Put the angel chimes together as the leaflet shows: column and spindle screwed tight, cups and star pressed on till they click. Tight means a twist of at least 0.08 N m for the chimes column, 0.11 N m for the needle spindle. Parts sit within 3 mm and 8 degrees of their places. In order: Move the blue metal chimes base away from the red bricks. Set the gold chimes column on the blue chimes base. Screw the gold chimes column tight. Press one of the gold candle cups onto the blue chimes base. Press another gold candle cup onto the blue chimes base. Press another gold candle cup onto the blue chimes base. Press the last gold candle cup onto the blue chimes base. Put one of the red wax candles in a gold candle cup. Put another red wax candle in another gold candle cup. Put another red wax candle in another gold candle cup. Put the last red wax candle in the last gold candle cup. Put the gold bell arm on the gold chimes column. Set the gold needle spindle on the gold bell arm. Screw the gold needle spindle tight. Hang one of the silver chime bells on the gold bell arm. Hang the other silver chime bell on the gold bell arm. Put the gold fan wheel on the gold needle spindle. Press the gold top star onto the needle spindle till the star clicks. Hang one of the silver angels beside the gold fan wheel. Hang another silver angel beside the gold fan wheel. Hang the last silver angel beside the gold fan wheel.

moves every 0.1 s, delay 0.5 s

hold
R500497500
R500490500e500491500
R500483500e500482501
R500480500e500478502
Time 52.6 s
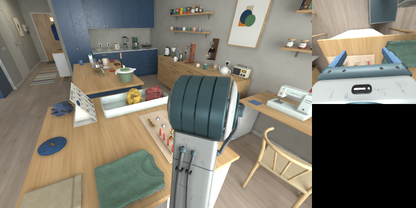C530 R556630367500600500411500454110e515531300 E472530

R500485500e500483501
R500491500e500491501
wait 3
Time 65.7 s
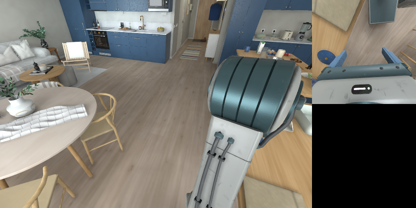C536 R585628351500600500403501474110e531529291 E485536

B554497448
B549497451
B544497457
B539498462
R500500500 B534498470
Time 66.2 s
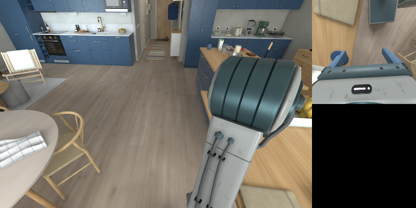C536 R585628351500600500403500474110e531529292 E485536

B528498476
B522499482
R499500500 B515499489
B509499494
B505499496
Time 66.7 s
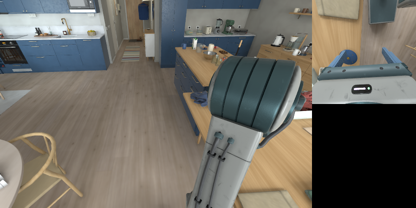C536 R585628351500600500403500474110e530529293 E485536

B512499498
B525499499
B538499502
B540500508
R500500500 B532500508
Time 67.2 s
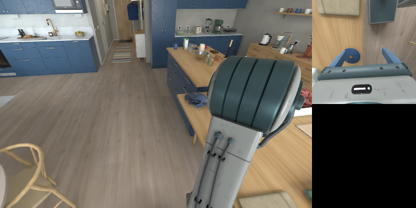C536 R585628352500600500403500474110e530529295 E485536

hold
hold
hold
hold
hold
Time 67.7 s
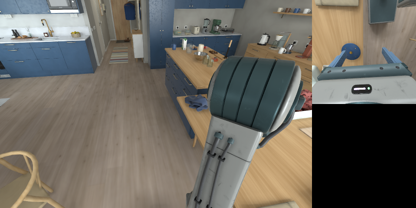C536 R585628351500600500403500474110e531529293 E485536

hold
hold
hold
hold
hold
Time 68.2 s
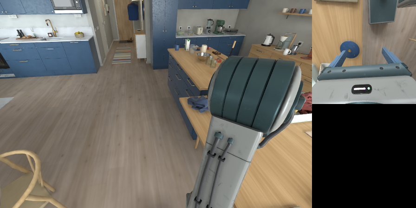C536 R585628351500600500403500474110e530529295 E485536

R503506504500500500460
R506514509500501500460
R511526518500501500460
R515535524500501500473
R518542528500502500500
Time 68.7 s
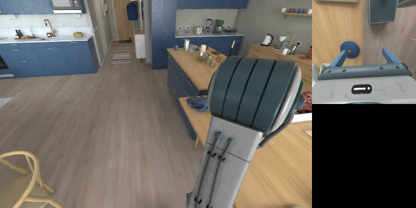C536 R585628351500600500403500474110e530529295 E485536

R519544529500502500500
R519544529500502500500
R519544530501502500500
R520544530501502500500
R520544530
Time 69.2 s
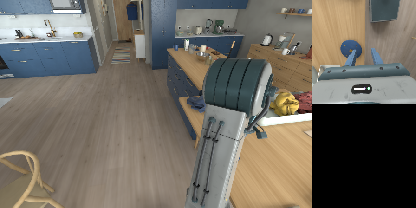C536 R590640360500600500403500476045e533533308 E485536

R519544530500502500500
R519544530
R519542529501502499500
R517539527e515540524
R513529521501501500500
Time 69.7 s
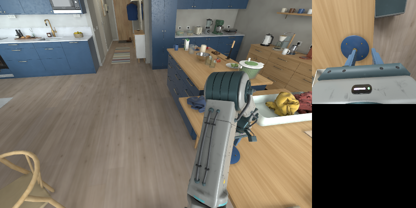C536 R600663375500600500402500479045e543549331 E485536

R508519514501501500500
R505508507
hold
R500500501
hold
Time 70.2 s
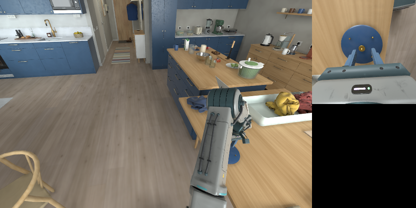C536 R609685389500600499402500482045e553570347 E485536

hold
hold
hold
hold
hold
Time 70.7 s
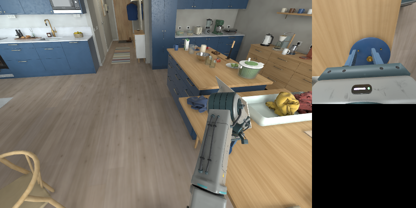C536 R611688392500600500402500483045e556576349 E485536

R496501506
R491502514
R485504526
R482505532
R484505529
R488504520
